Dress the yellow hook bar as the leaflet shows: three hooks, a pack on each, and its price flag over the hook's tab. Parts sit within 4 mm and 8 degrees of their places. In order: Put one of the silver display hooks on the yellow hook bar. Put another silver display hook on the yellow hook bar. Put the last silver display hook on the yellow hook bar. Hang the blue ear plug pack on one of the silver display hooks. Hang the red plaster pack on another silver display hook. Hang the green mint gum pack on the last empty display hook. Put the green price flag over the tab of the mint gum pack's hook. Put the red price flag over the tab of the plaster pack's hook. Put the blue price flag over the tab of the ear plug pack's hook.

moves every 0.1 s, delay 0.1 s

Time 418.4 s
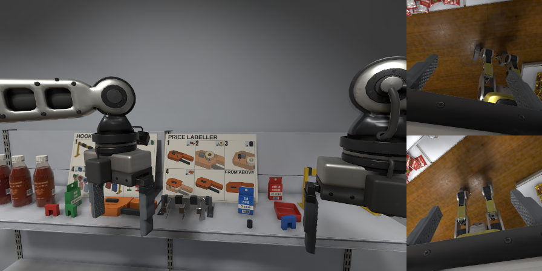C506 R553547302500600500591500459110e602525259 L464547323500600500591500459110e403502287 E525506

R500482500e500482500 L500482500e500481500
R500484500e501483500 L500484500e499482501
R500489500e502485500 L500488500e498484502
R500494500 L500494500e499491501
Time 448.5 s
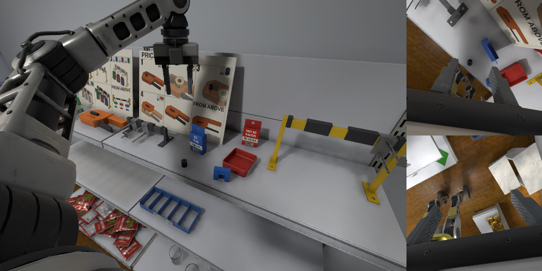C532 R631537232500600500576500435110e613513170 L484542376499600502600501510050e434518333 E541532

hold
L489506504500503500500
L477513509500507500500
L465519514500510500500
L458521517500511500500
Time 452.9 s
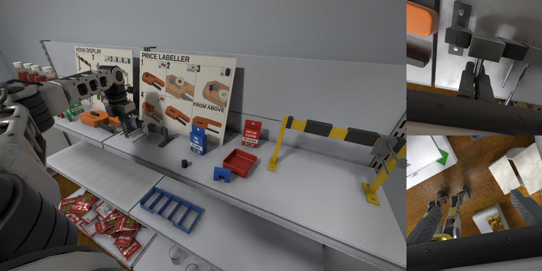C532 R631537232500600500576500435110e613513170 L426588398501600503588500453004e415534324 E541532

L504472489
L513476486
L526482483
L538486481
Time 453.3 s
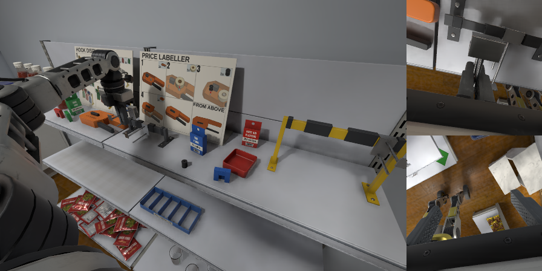C532 R631537232500600500576500435110e613513170 L430576393501600503588501453004e412533322 E541532

L544488481
L546488481
L547488480
L547488480
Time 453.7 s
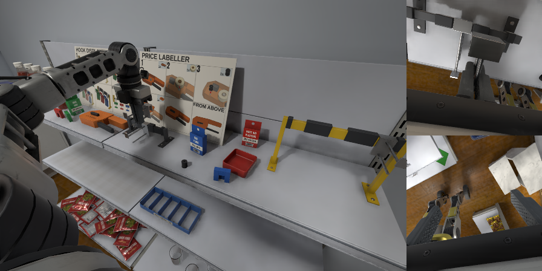C532 R631537232500600500576500435110e613513170 L448571384501600503588501453004e412533322 E541532

L548489479e513492508
L549489479e514491510
L550488481499500499500e519488512
L550490481e523488514
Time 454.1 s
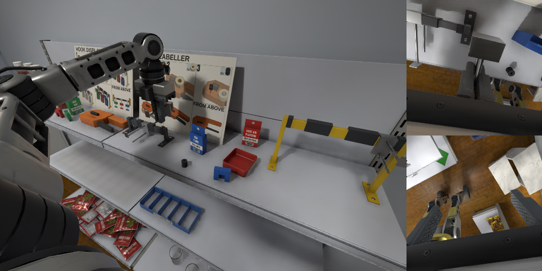C532 R631537232500600500576500435110e613513170 L469566376501600503588501453004e417530325 E541532

L550489481
L550489479
L549487479
L548487479
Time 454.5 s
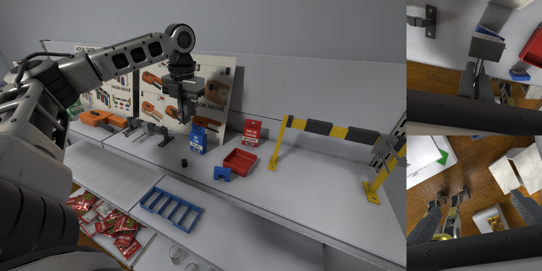C532 R631536232500600500576500435110e612513170 L490561367501600502588500453004e427525331 E541532

L548487480
L548488480e537486509
L547487480e537484506
L547487479500500500500e540484504
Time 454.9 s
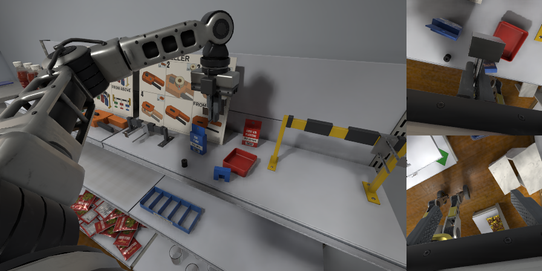C532 R631537232500600500576500435110e612513170 L511556358501600502588500453004e442520336 E541532

L547488480e542487502
L547491481e542489500
L547494481e542490497
L548497481
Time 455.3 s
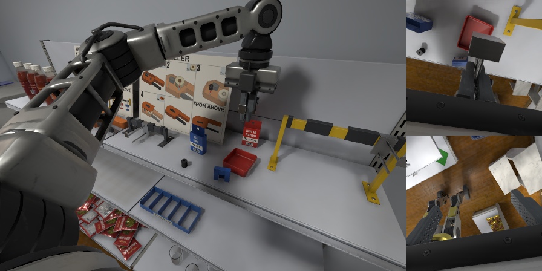C532 R631537232500600500576500435110e612513170 L531551350500600502588500453004e460514337 E541532

L548498481
L548500482499500500500
L541503486
L533506491
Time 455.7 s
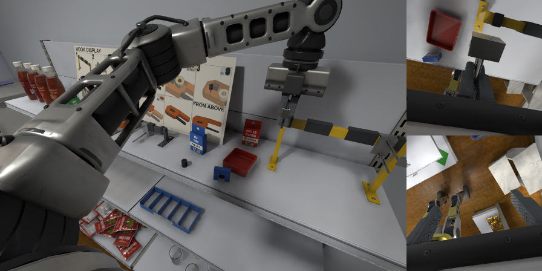C532 R631536232500600500576500435110e612513170 L552551342500600501588500453004e479511334 E541532

L521511499
L511515505
L504511506
hold
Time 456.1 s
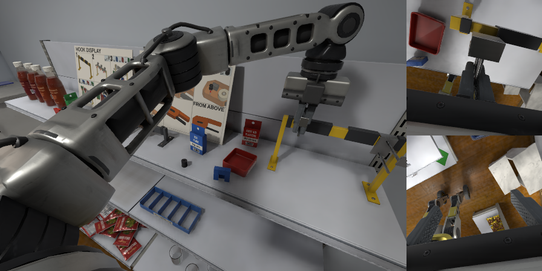C532 R631536232500600500576500435110e612513170 L560556342500600501588500453004e489514331 E541532

hold
hold
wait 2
L499499500
hold
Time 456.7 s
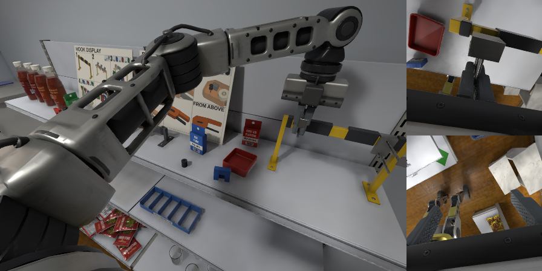C532 R631536232500600500576500435110e612513170 L560556342500600501588500453004e489514331 E541532

L500500501
L501501502
L502502502
L502503502
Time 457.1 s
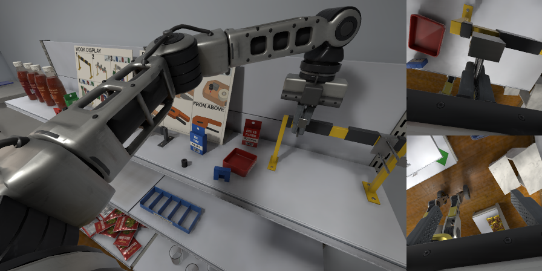C532 R631536232500600500576500435110e612513170 L560556343500600501588500453004e489514331 E541532

L501504502
L501505502
L501505503
L501505502e501500500
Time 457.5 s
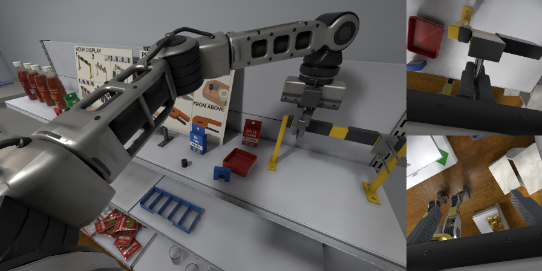C532 R631536232500600500576500435110e612513170 L561558344501600501588500453004e490515331 E541532

L500505501e500499500
L500505500
L500505500
L501505500
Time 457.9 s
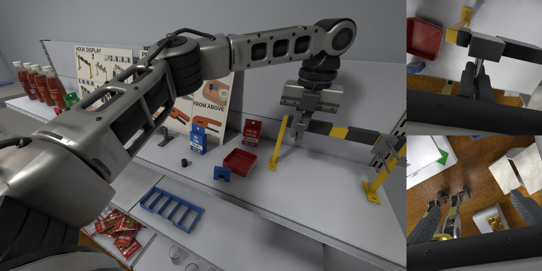C532 R631536232500600500576500435110e612513170 L561560344500600501588500453004e490515331 E541532

L500505500
L499506500
L499506500
L499505499
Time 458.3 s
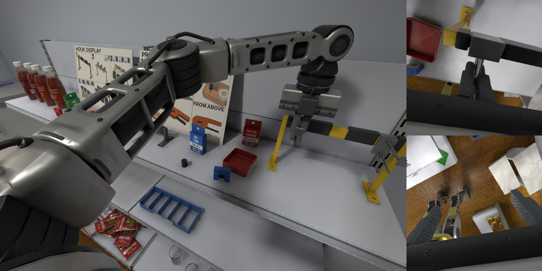C532 R631536232500600500576500435110e612513170 L560563344500600501588500453004e490517332 E541532

L499505499
L500505499
hold
hold
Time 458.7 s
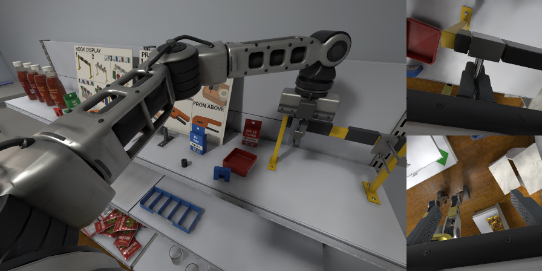C532 R631536232500600500576500435110e612513170 L560565344500600501588500453004e489518332 E541532

hold
L500500499500500500518
hold
L500500499
hold
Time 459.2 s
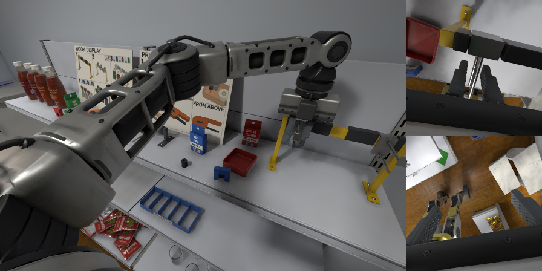C532 R631536232500600500576500435110e612513170 L561565344500600501588500453022e489518332 E541532

L500494500
L500484500
L501473500
L500464501
